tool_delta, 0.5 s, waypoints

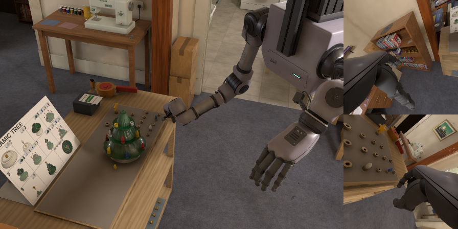R 42 1139 1489, 22 94 25, -47 -13 88, 18, tips 15 24 124, 23 70 126, 5 43 75, -11 40 66, -27 37 59. L 275 617 610, 0 100 0, 88 0 48, 96, tips 15 12 123, 26 -105 124, 5 -106 125, -16 -106 122, -40 -102 103. Base. Camera 2083, 2 60 80, 100 -4 0

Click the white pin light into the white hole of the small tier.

R592528481522529549482t501518495i498480494m500500497r500500499l500500499 L500500500
